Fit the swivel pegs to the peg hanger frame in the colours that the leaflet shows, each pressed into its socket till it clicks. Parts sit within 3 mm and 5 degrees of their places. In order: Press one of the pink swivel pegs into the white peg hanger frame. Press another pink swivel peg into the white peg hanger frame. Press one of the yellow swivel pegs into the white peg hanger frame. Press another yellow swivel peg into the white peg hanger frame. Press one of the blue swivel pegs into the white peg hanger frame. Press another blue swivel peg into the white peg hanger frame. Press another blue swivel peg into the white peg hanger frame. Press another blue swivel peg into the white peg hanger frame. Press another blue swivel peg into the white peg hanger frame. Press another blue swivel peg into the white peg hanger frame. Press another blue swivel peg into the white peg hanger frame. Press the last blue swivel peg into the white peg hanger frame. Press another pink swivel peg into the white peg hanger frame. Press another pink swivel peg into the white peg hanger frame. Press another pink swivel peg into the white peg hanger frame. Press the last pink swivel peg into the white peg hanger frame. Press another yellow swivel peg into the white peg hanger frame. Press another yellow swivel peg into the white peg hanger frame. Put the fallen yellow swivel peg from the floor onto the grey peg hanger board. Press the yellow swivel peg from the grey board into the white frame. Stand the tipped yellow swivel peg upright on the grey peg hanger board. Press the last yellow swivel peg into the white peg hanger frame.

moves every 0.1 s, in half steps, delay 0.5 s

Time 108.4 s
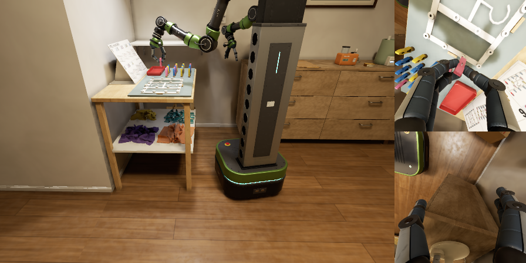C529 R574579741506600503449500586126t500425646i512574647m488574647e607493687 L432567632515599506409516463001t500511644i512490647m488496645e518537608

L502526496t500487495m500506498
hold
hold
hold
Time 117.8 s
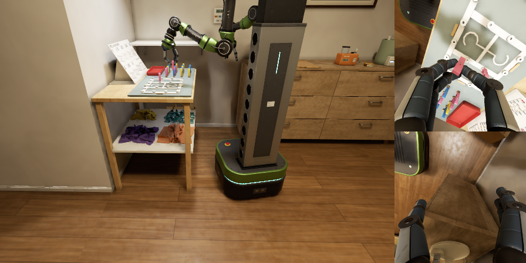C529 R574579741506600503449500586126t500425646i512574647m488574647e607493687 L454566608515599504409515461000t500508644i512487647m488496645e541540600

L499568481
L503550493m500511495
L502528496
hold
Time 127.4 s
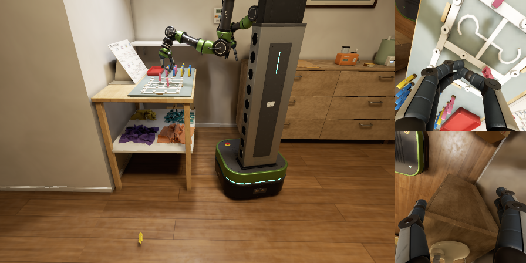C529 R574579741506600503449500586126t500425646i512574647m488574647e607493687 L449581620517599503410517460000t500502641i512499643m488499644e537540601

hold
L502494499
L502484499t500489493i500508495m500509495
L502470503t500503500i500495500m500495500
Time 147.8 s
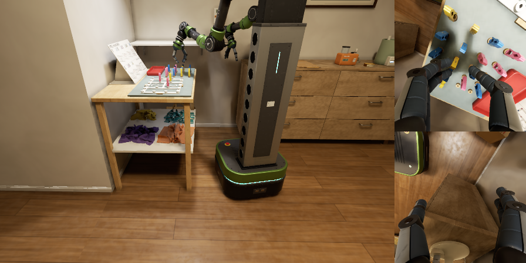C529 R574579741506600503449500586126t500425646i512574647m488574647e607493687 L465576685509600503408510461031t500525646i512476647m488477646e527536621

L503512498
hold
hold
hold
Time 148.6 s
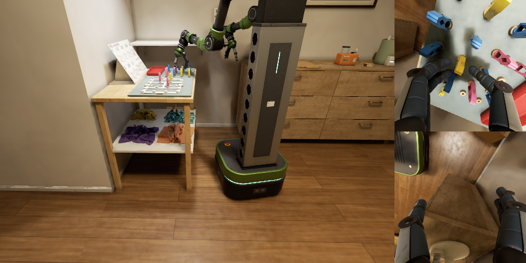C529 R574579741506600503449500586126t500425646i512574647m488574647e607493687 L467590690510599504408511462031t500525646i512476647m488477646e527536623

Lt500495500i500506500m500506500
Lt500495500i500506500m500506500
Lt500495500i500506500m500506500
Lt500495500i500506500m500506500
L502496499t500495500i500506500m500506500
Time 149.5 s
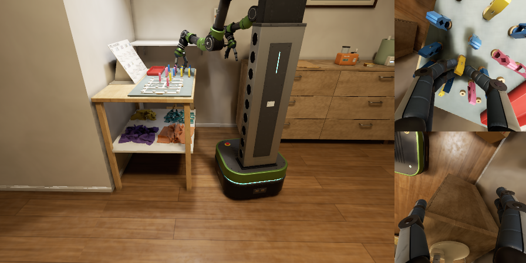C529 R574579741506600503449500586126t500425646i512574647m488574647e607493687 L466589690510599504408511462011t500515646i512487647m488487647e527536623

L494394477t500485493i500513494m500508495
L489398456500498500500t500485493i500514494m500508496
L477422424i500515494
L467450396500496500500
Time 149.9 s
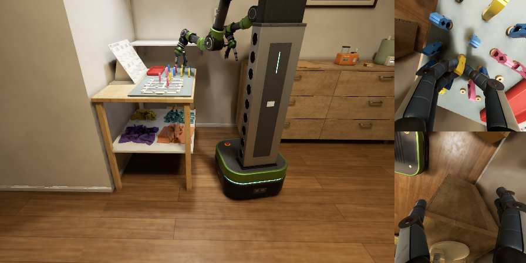C529 R574579741506600503449500586126t500425646i512574647m488574647e607493687 L466585690510599504408511462005t500513646i512489647m488494646e526536623

L459476377499496498500m500506498
L455490368497496499500
L456496365497496499500
L456498365t500489495m500505498
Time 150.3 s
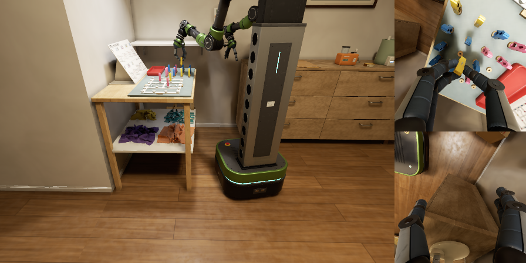C529 R574579741506600503449500586126t500425646i512574647m488574647e607493687 L465571686510599504408511462001t500510644i512489647m488496644e526536623

L457498364498496501500t500487494i500516493m500506497
L455498364498496501500t500489496i500514494m500504498
L456498363t500491497i500513495m500503499
L455498364497496499500t500489495i500514494m500504498
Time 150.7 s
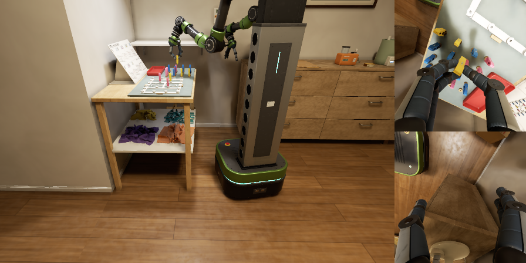C529 R574579741506600503449500586126t500425646i512574647m488574647e607493687 L458566666510599504409511460001t500510644i512489647m488496645e527538616

L455498364t500487495i500515494m500505498
L455498364498496501500t500487494i500516493m500506497
L455498364498496501500
L456498365498496501500
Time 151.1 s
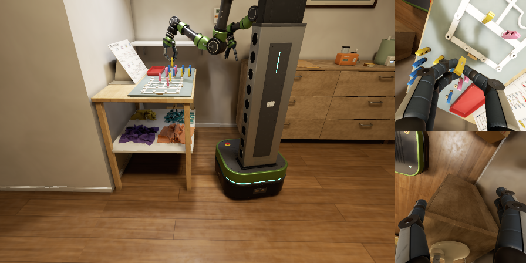C529 R574579741506600503449500586126t500425646i512574647m488574647e607493687 L450566644510599504410511458001t500511645i512489647m488496645e530539608

L455500364498496501500t500489496i500515494m500504499
L457504367498496501500t500488495i500516493m500505498
L462524378497496499500t500489495i500515493m500504498
L467544399t500488494i500516493m500505497
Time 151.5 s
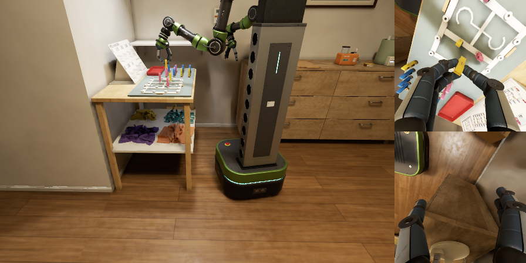C529 R574579741506600503449500586126t500425646i512574647m488574647e607493687 L441566619511599504411511456001t500510645i512489647m488496645e529539603

L478566430t500487494
L489576459
L496568481i500517493
L502550492
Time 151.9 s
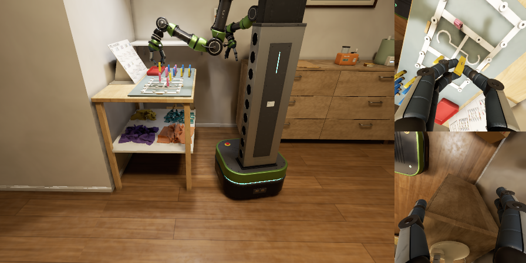C529 R574579741506600503449500586126t500425646i512574647m488574647e607493687 L435567600511599504412511454001t500510645i512489647m488496645e526539601

L503528498t500490496i500515494m500504499
Lt500492497i500514494m500502500
hold
hold
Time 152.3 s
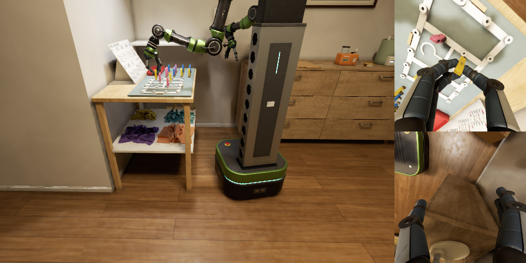C529 R574579741506600503449500586126t500425646i512574647m488574647e607493687 L431579589512599503412512453001t500510645i512489647m488496645e524539599

hold
L501506497502502499500
L499514496502502496500
L501520494
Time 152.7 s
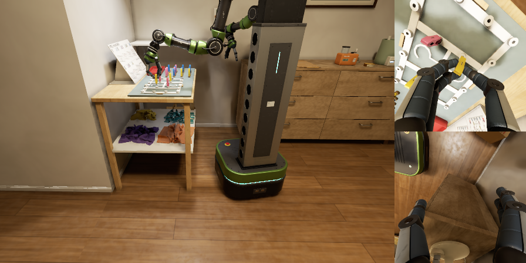C529 R574579741506600503449500586126t500425646i512574647m488574647e607493687 L431583588511599503412511453001t500511645i512489647m488496645e525539599

L502522496501502497500
L503526498
L502528499
L503524501t500491496m500503498
Lt500489495i500515493m500504498
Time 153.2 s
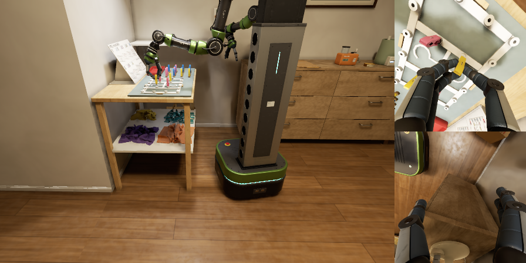C529 R574579741506600503449500586126t500425646i512574647m488574647e607493687 L431584588512599503412512454001t500511645i512489647m488496645e525539598

Lt500488495i500516493m500505498
Lt500488495i500517493m500505498
hold
hold
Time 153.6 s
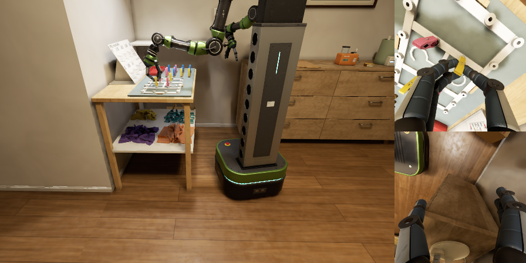C529 R574579741506600503449500586126t500425646i512574647m488574647e607493687 L430587588513599503412513455001t500511645i512489647m488496645e524539598

L504508499t500494498i500509497m500503499
L504504499t500500501i500501500m500501500
L504502499t500502500i500499500m500498500
L503498498t500503500i500498500m500497500
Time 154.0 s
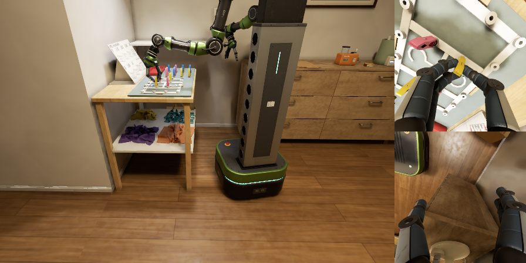C529 R574579741506600503449500586126t500425646i512574647m488574647e607493687 L430588588513599503412513455001t500510644i512488647m488496645e524539598

L503484498t500503499i500497500m500496500
L503464498t500508500i500493500m500487501
L503440505t500512500i500488499m500482501
L503426515t500510501i500492499m500486501
L504430548m500492501
L506446583500502500500i500499500
L507466616
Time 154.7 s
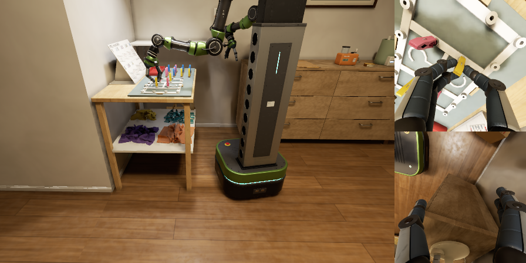C529 R574579741506600503449500586126t500425646i512574647m488574647e607493687 L430588588513599503412513455008t500514644i512485647m488493645e525539598

L508482635501504502500
L509492644
L511496646503504501500
L512498647
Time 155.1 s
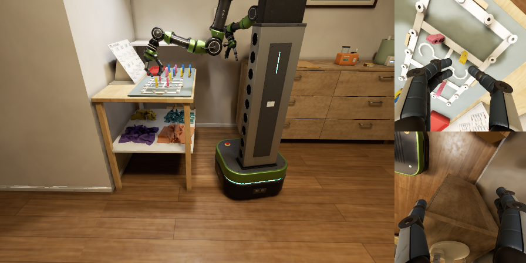C529 R574579741506600503449500586126t500425646i512574647m488574647e607493687 L431577592513599503412513455031t500524645i512476646m488477646e523538600

L512498647503504501500
L512498647
L512498647
L512498647501502502500
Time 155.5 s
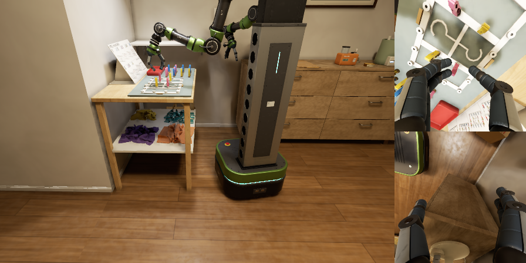C529 R574579741506600503449500586126t500425646i512574647m488574647e607493687 L432574611513599502411512456031t500525645i512476646m488477647e523538603

L509498647502504503500
L510498649
L510498649
L512496647501504502500
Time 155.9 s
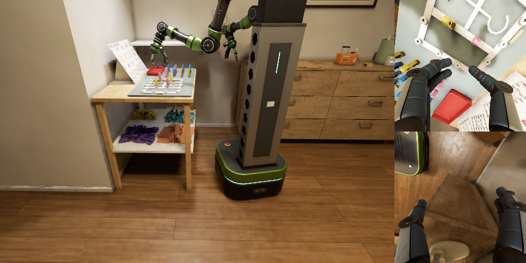C529 R574579741506600503449500586126t500425646i512574647m488574647e607493687 L433574639512599503410512458031t500525645i512476646m488477647e518536611

L511496646
L511498646502504503500
L510504639
L510522617
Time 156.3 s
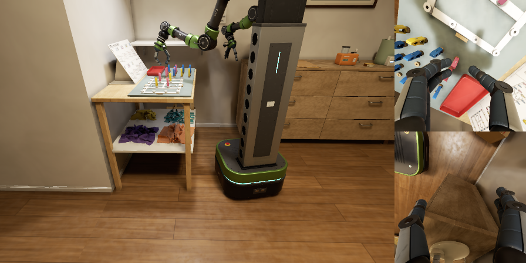C529 R574579741506600503449500586126t500425646i512574647m488574647e607493687 L434574660511599503409511459031t500525645i512476646m488477647e515534619

L508542589503502501500
L506560554
L505566525
L505558507
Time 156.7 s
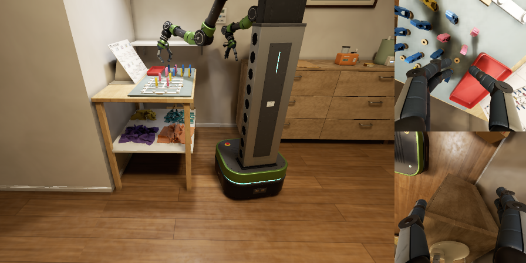C529 R574579741506600503449500586126t500425646i512574647m488574647e607493687 L435574688510599503408511461031t500525645i512476646m488477647e507526635

L503542501
L503524498
L502512499
hold
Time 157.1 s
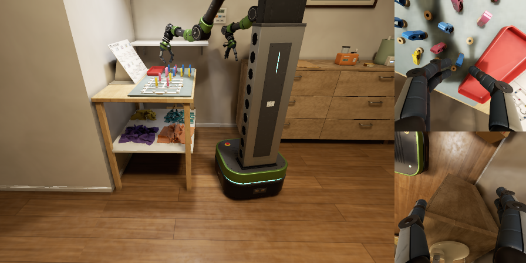C529 R574579742506600503449500586126t500425646i512574647m488574647e607493687 L436582703510599503408511462031t500525645i512476646m488477647e505521643

hold
hold
L502498496t500496500i500504500m500504500
L504498495t500495500m500505500
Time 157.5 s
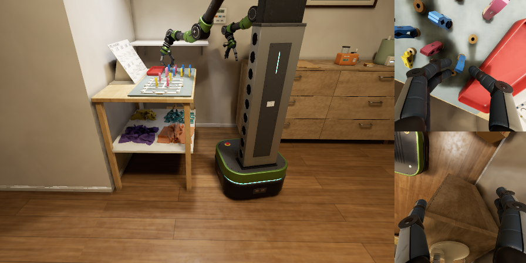C529 R574579741506600503449500586126t500425646i512574647m488574647e607493687 L436589703510599504408511462031t500525645i512476646m488477647e504520643

Li500505500m500505500
Lt500495500i500505500m500505500
Lt500495500i500505500m500505500
L502496499t500495500i500505500m500505500
Lt500495500i500505500m500505500
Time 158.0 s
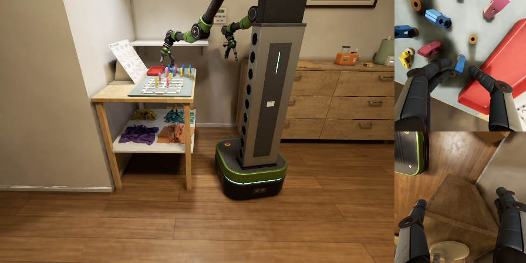C529 R574579741506600503449500586126t500425646i512574647m488574647e607493687 L436590703510599504408511462028t500523645i512478646m488478647e504520643

L502494499t500495500i500505500m500505500
L503482498t500495500i500505500m500505500
L503464498t500498500i500502500m500505500
L502430496t500501500i500500499m500505500
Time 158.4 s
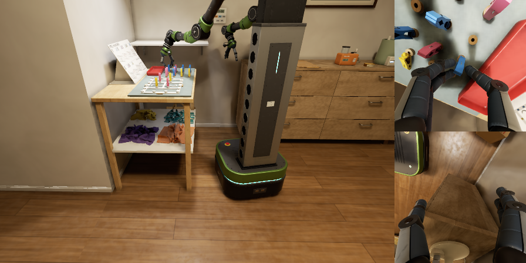C529 R574579741506600503449500586126t500425646i512574647m488574647e607493687 L437590703510599504408511462014t500516645i512484646m488485647e505520643

L500402493m500505500
L493390473t500493497i500506498m500503498
L486398449500498500500t500487495i500510497m500506496
L476426412499496498500t500484493i500513496m500508495
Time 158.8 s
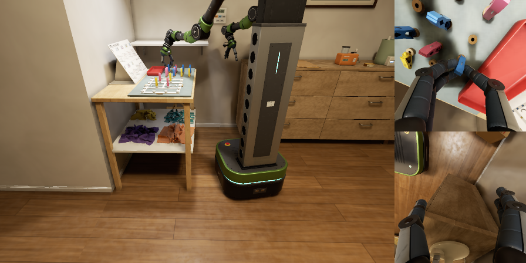C529 R574579741506600503449500586126t500425646i512574647m488574647e607493687 L437588703510599504408511462006t500512646i512487647m488490647e505520643

L467456385i500514495
L460478367498496497500t500488494i500515494
L458492359498496497500
L457496357497494499500t500493497i500512495m500502499
